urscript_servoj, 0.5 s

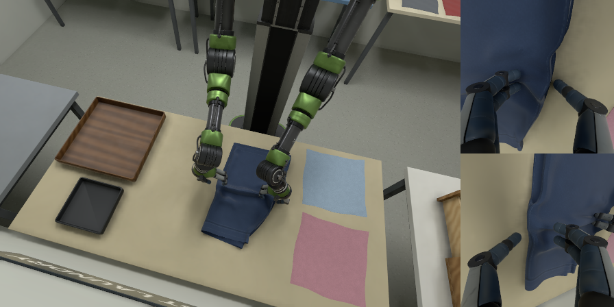R joints -9 27 52 -18 -79 -88, 606 -123 67, -7 37 -93, -16 91 37, 51, tips 0 -35 145, 12 34 147, -12 34 146. L joints -16 32 34 -36 -74 -71, 601 123 22, -1 -9 -100, 16 98 -9, 52, tips 0 35 145, 12 -34 146, -12 -34 146. Torso joints 779. Base. Camera 956 -1 1016, -46 -9 -88, -25 97 3
servoj([-0.1514, 0.4711, 0.9088, -0.3210, -1.3812, -1.5333]) # right
rq_move(151) # right
set_thumb([0.000, -0.035, 0.145]) # right
set_index([0.012, 0.034, 0.147]) # right
set_middle([-0.012, 0.034, 0.146]) # right
servoj([-0.2816, 0.5616, 0.5962, -0.6321, -1.2940, -1.2324]) # left
rq_move(151) # left
set_thumb([0.000, 0.035, 0.145]) # left
set_index([0.012, -0.034, 0.146]) # left
set_middle([-0.012, -0.034, 0.146]) # left
set_torso([0.779])
set_base([0.000, 0.000, 0.0000])

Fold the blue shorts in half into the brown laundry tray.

servoj([-0.1513, 0.4718, 0.9076, -0.3209, -1.3808, -1.5333]) # right
rq_move(150) # right
servoj([-0.2813, 0.5786, 0.5540, -0.6368, -1.2737, -1.2172]) # left
rq_move(149) # left
set_thumb([0.000, 0.035, 0.146]) # left
set_middle([-0.012, -0.034, 0.147]) # left
set_base([0.000, 0.000, 0.0001])
